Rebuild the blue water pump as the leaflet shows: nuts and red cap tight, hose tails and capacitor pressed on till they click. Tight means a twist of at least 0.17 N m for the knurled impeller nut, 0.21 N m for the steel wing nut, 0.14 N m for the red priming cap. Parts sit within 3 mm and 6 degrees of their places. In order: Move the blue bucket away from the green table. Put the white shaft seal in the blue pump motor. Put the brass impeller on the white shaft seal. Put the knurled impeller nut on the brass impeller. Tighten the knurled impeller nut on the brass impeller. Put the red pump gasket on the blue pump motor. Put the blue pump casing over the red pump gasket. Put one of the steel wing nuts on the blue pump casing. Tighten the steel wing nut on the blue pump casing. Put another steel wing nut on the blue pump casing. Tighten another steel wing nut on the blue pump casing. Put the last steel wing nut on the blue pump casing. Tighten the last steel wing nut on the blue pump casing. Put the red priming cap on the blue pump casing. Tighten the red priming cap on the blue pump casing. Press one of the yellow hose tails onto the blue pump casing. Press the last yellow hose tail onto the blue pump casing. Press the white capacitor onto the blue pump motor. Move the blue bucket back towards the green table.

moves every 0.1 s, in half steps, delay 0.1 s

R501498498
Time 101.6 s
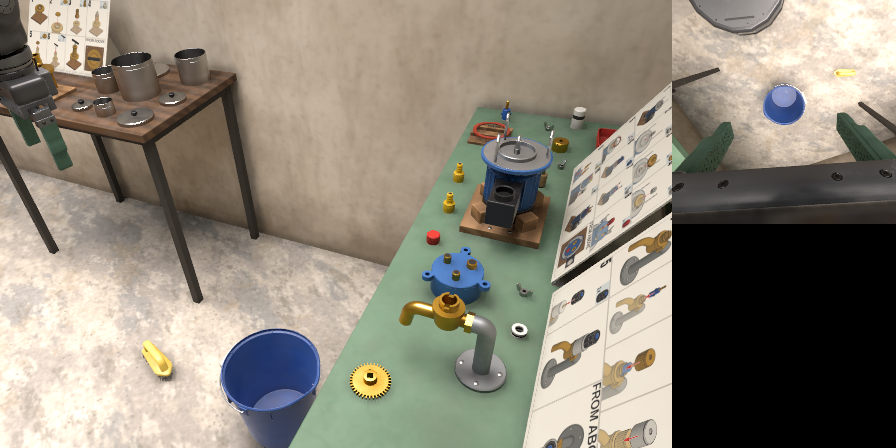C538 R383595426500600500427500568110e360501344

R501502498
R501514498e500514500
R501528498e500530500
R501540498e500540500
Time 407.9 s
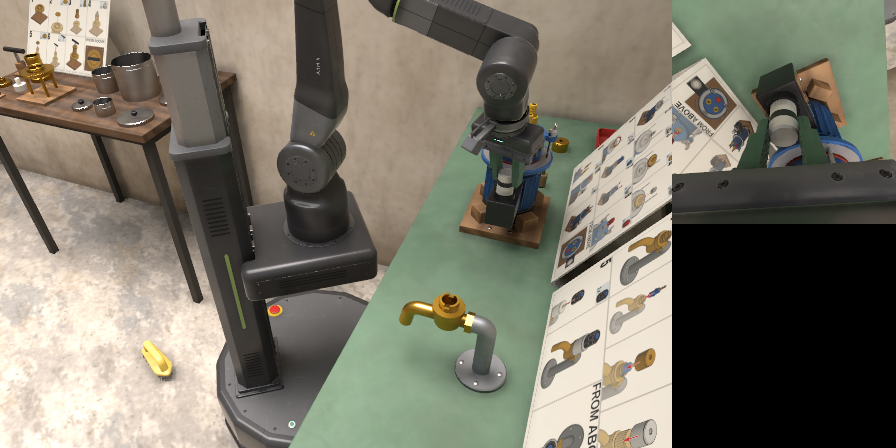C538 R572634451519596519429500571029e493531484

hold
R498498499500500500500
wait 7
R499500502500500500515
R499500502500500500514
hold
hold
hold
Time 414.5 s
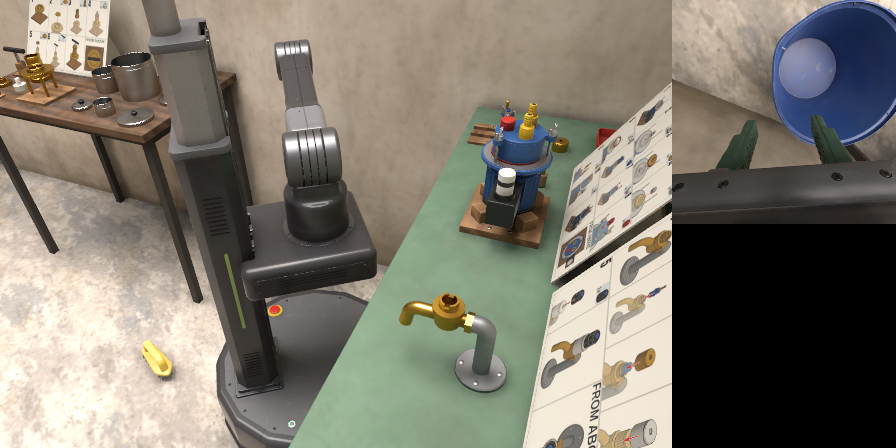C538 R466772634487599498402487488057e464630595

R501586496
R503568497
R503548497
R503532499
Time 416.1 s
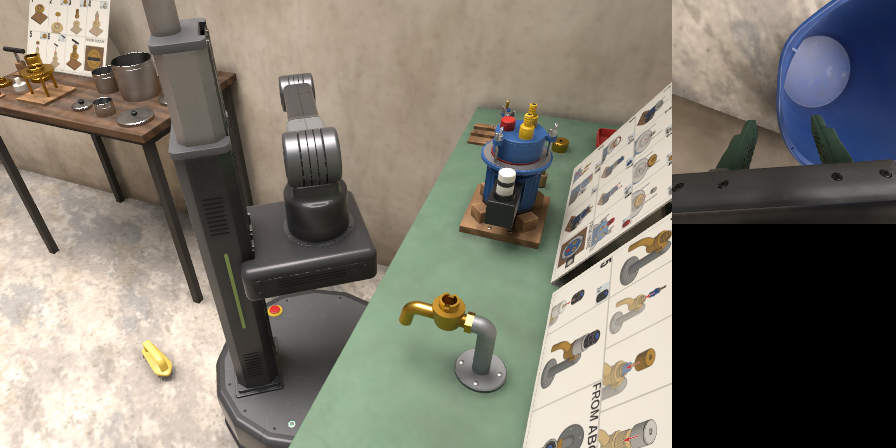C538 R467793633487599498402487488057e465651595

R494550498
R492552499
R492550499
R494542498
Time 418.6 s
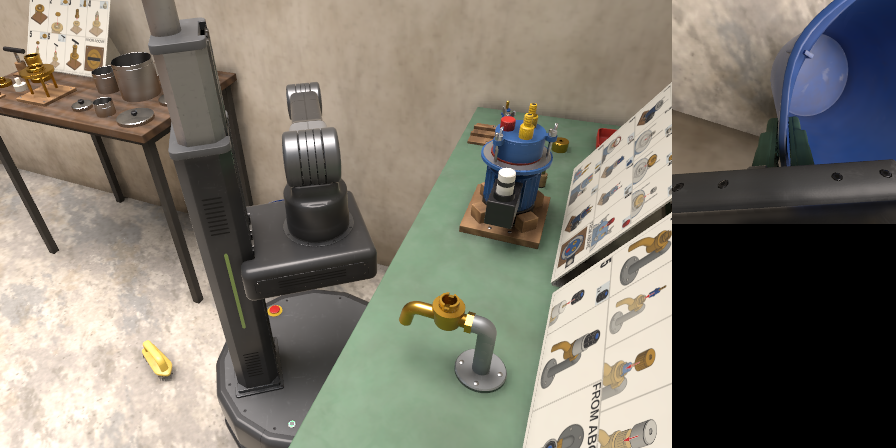C538 R470794630478598497403478488010e471651596

R567474464
R568488460
R568494460
R566494461
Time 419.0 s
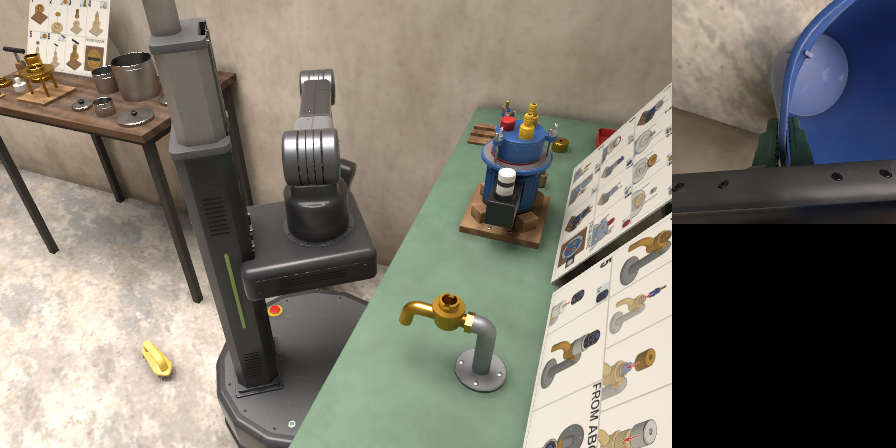C538 R484791622478598497403478488010e482645597

R563494464
R553494469
R542496476
R529496482
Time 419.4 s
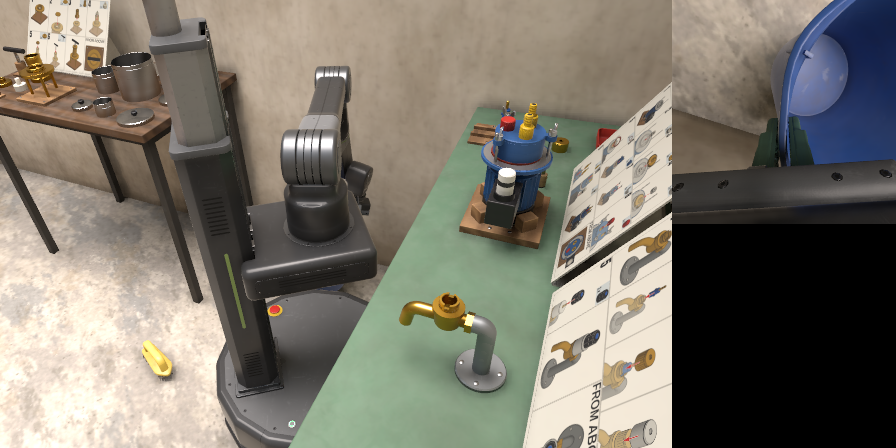C538 R496791615478598497403478488010e492644596

R521496488
R511496493
R503496497500500506500
hold
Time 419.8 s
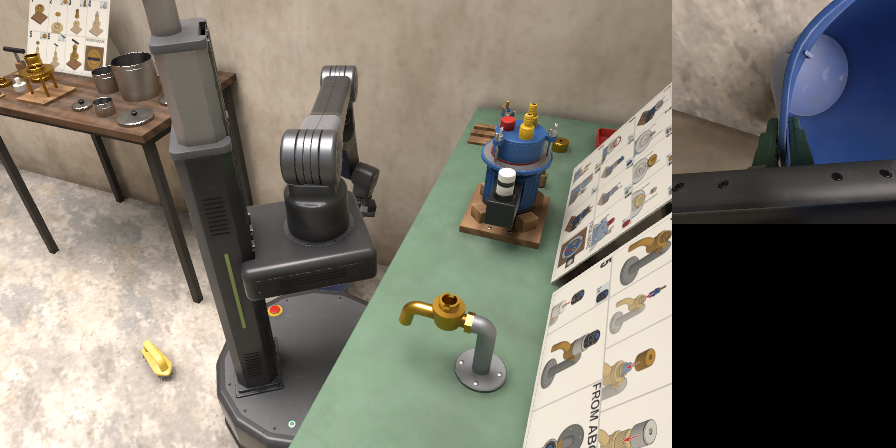C538 R499791613478597497403477488010e495643596

hold
hold
R498496499500500506500
B499499500
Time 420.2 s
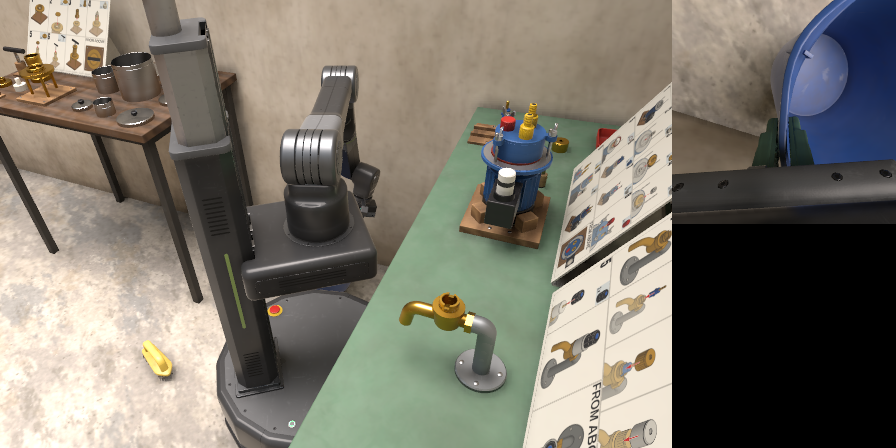C538 R499791613477597497404476488010e495644596

R500496500 B495495500
B490490500
B485484500
B481479500
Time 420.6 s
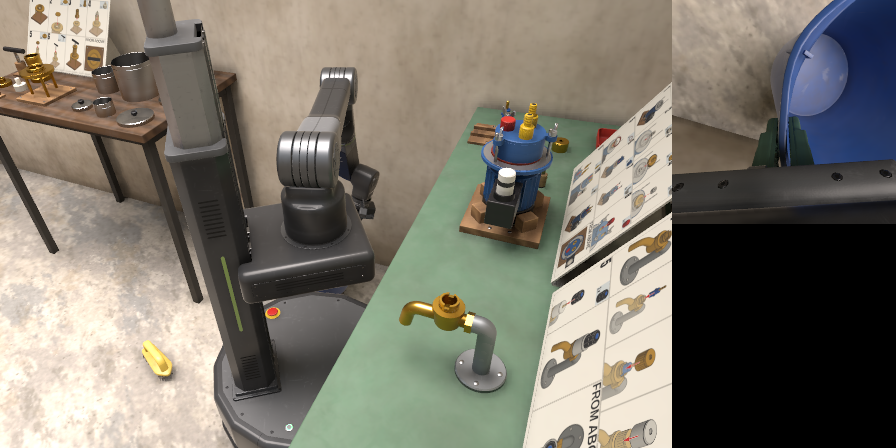C538 R496791609476597497404476488010e493644591

B476474500
B471470500
B467465501
B464461501
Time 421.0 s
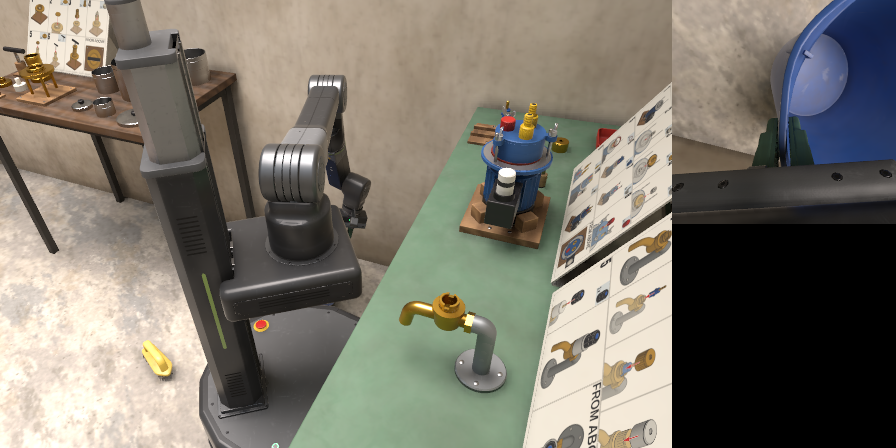C538 R487791594476597497404476488010e483644576

B461458500
B457455500
B455452500
B453450501
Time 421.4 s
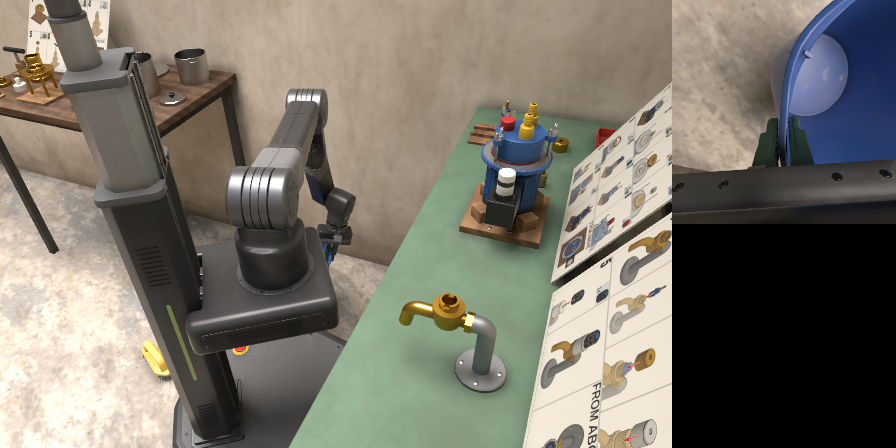C538 R473791571476597497404476488010e470644553

B452449501
B451448500
B450448500
B450448501
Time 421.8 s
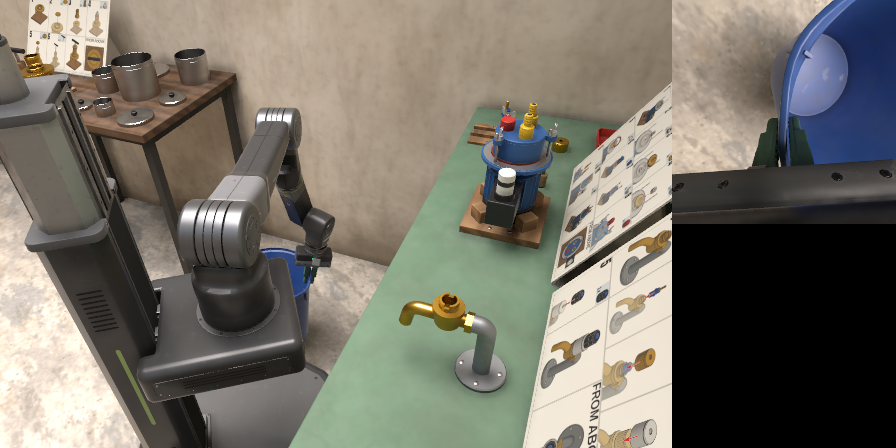C538 R457791545476597497404476488010e453644527

B451448501
B453449500
B455451500
B457454500
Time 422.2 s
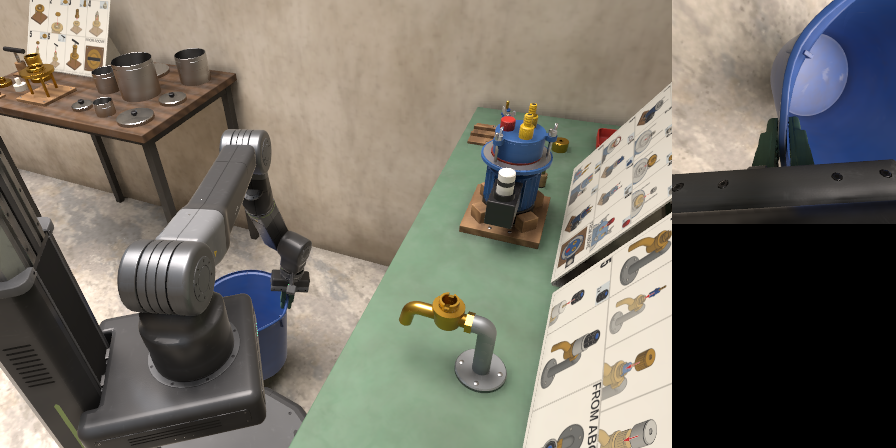C538 R441791519476597497404476488010e438644501

B459457501
B463461501
B466464500
B470468500
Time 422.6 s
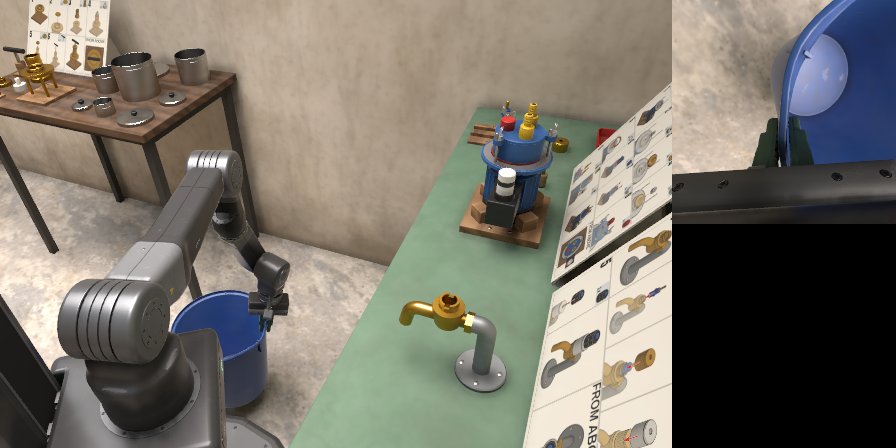C538 R428791498476597497404476487010e425644481

B474473500
B479478500
B484483500
B489488500
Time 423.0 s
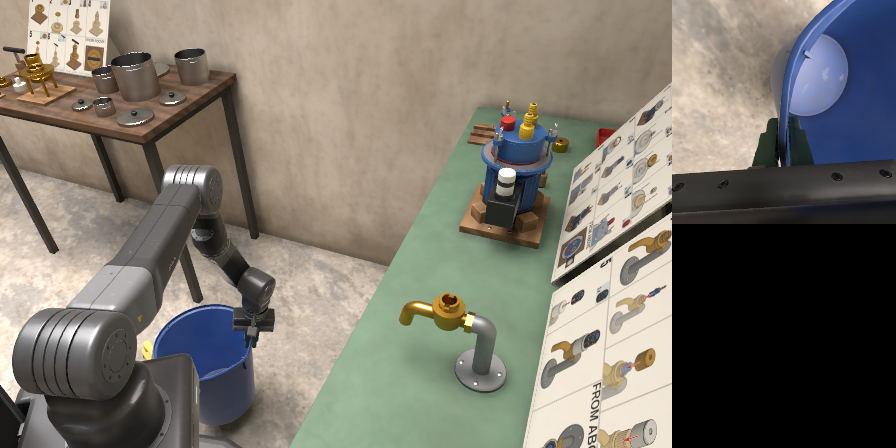C538 R421791486476597497404476487010e418644469

B494493500
hold
hold
hold
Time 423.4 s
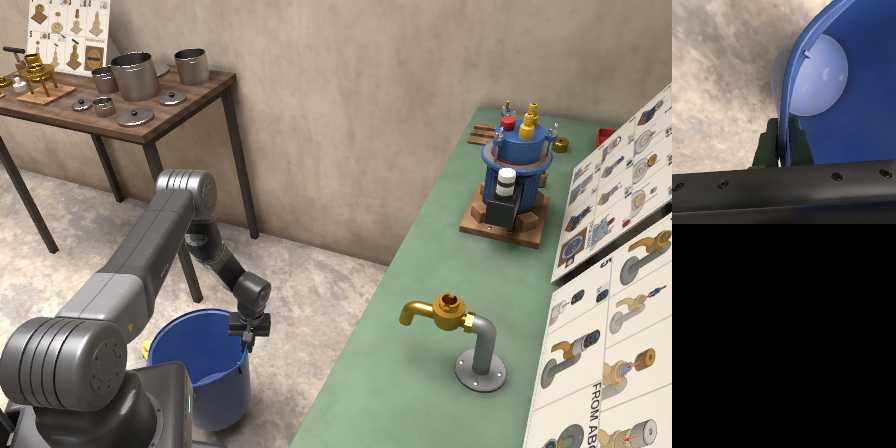C538 R420791484476597497404476487010e417644467

hold
R511496498
R525498496
R540500494
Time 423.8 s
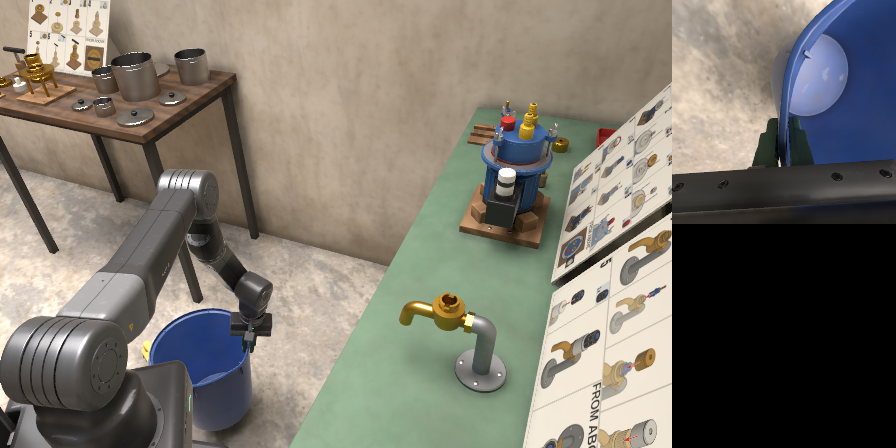C538 R423791484476597497404476487010e419644467

R551502494
R561504493
R570504492
R572502493
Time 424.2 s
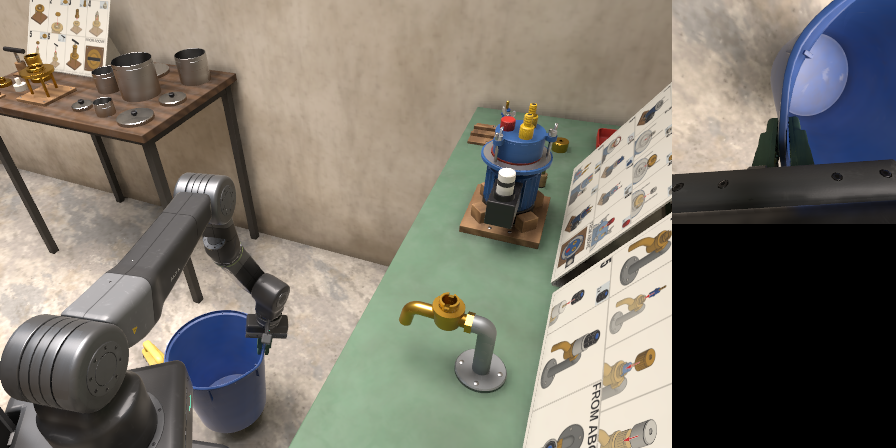C538 R436792483476597496404476487010e429646464

R572502493
R573502491
R575504491
R573506491
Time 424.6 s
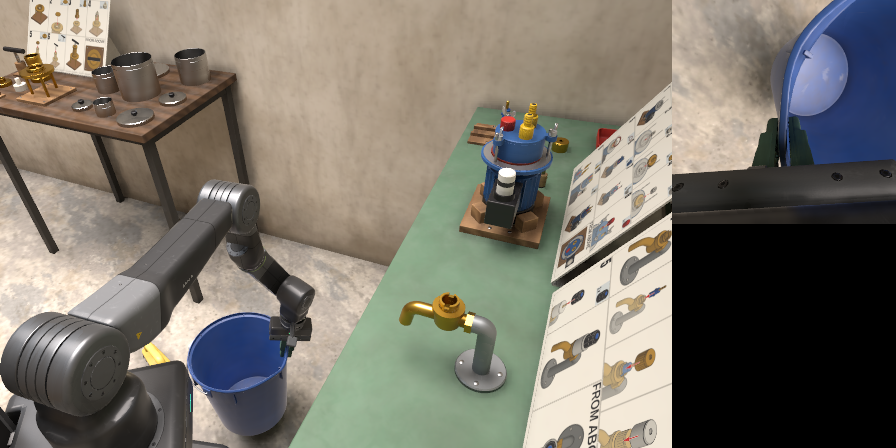C538 R452794481476597496404476487010e441650460

R569510489
R563520489
R556528491
R538534494
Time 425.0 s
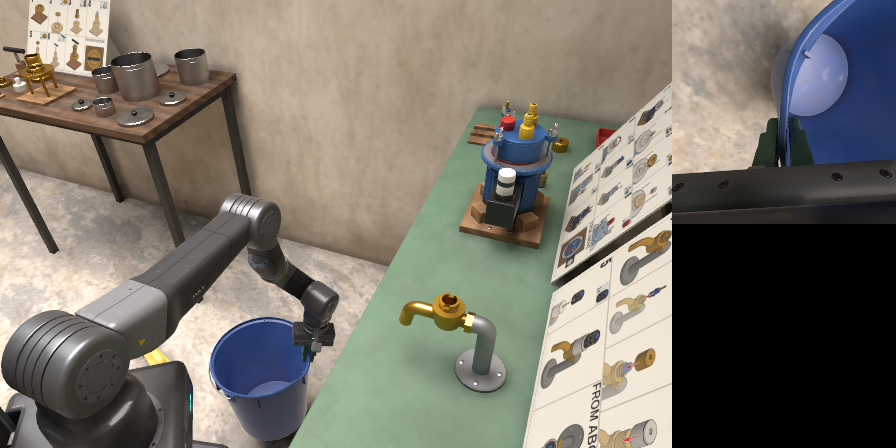C538 R466799479476597496404476487010e450658455

R518534496
R505532497
R500524500
R500516500
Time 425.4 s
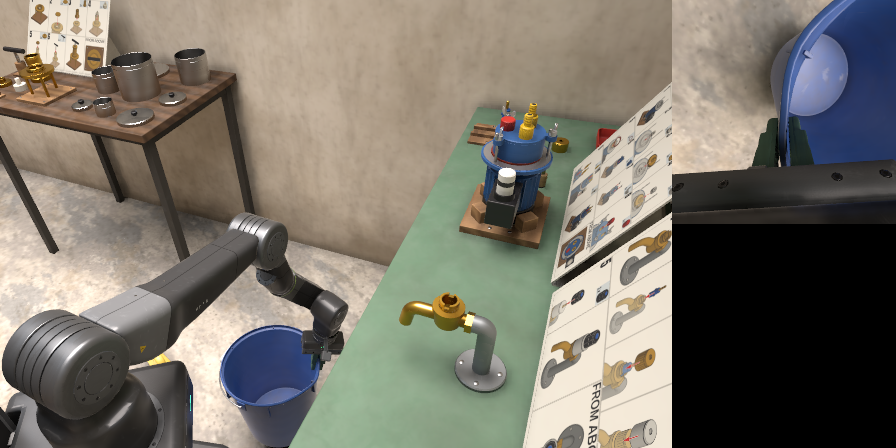C538 R469807478476597497404476487010e450667452

R500510500
R498508499
R496506499
R498504499
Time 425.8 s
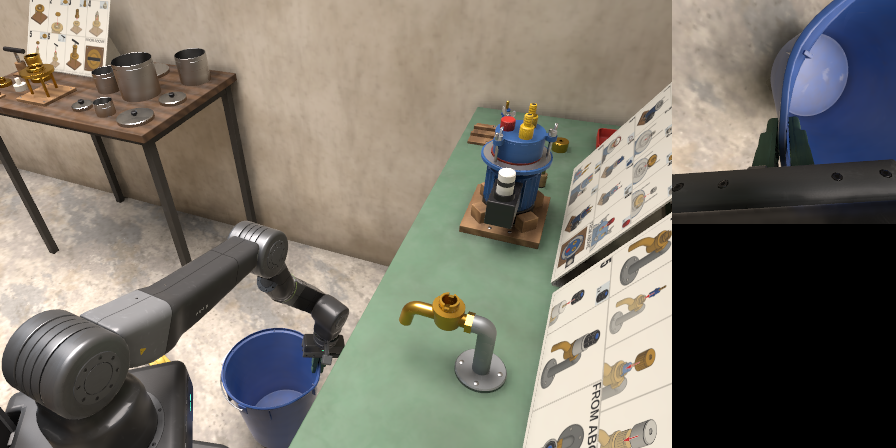C538 R469809479475597497404475487010e450670451

hold
hold
R496502499
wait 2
R496504499499500497540
R496500499499500497540
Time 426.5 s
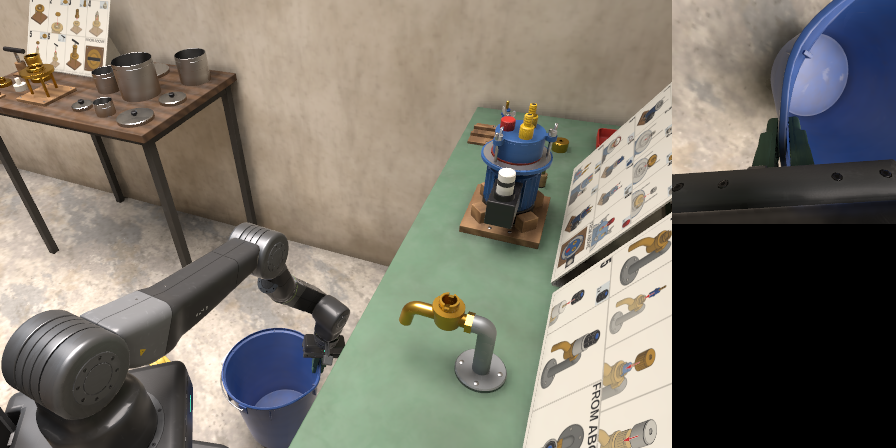C538 R469809479475597497404475487010e450670451

R496486499499502496540
R498466499500502494540
R503440499502500488540
R507420498502500482500
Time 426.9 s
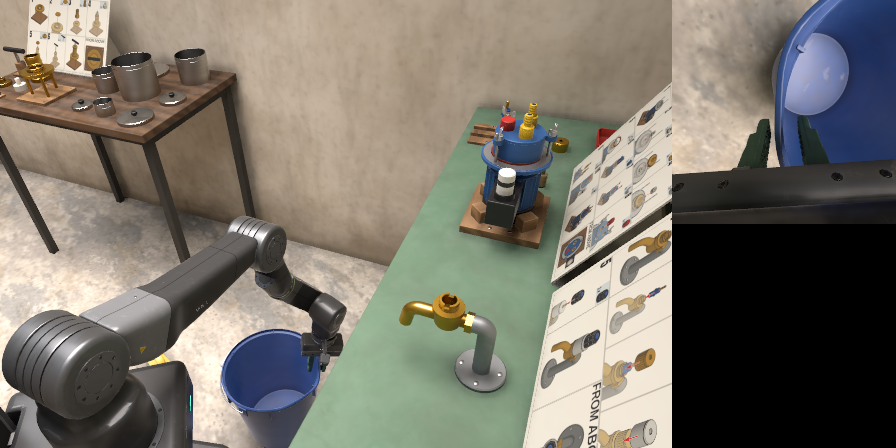C538 R469804479480598498403479487049e450660454

R505404497503500478500
R503394499503500478500
R492390497502500482500
R482392496500500487500
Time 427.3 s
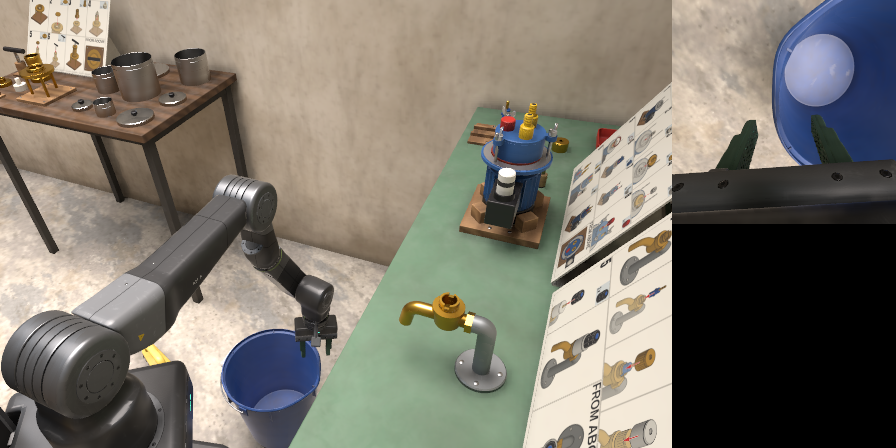C538 R470784478495600500401495487058e445635459

R472398497500500494500
R463402496
R456402498
R456404500
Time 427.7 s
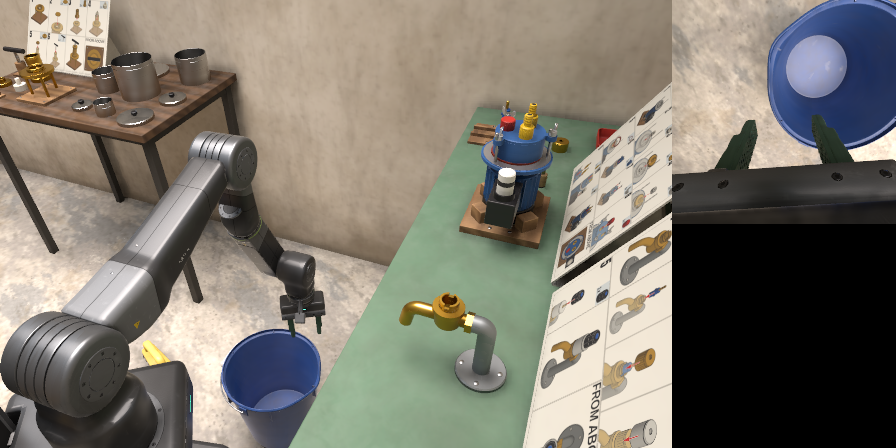C538 R463762478499600500401499487058e438613458

R456410500
R458416499
R463428498
R469442498
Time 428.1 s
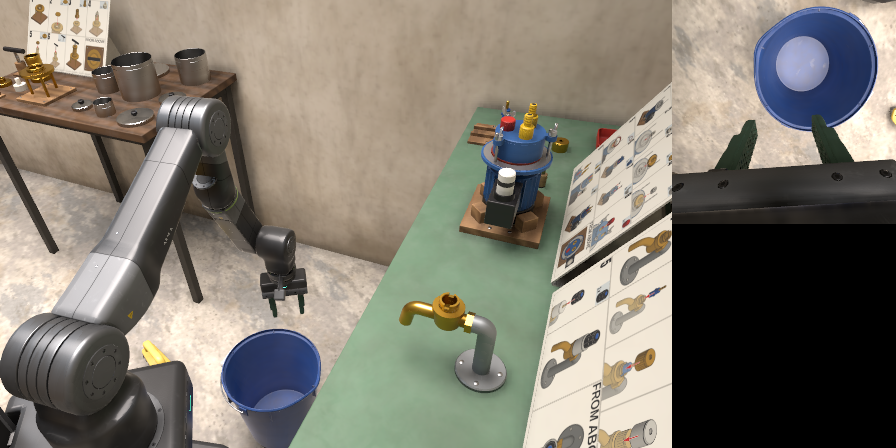C538 R454743478500600500401500487058e430595455

R477458501
R484472499
R490486499
hold
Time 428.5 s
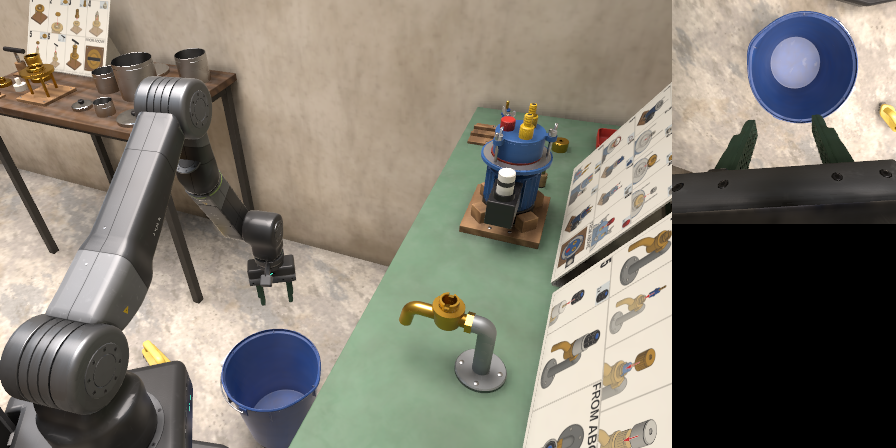C538 R449735478499600500401499487058e426590453

hold
hold
R501498498
hold
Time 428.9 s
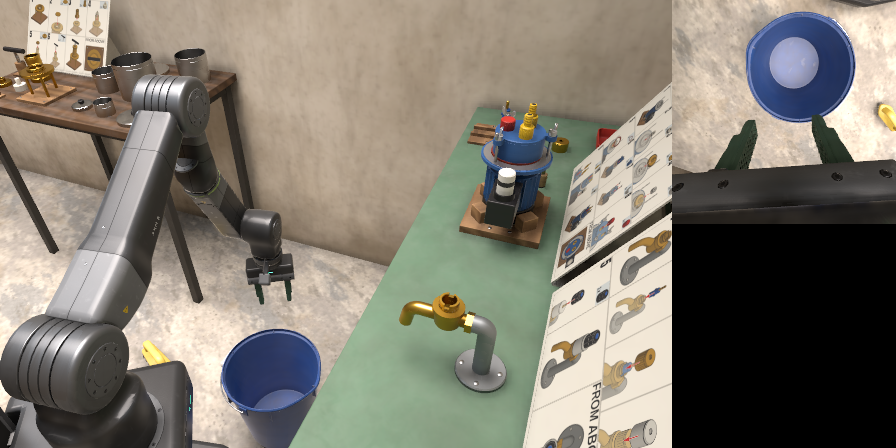C538 R449735478499600500401499487058e426590453

hold
hold
hold
hold
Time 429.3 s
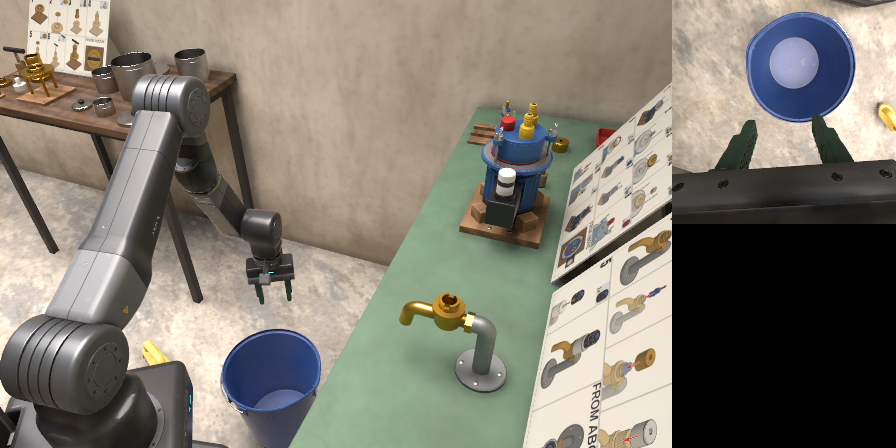C538 R449734478499600500401499487058e426589453

done
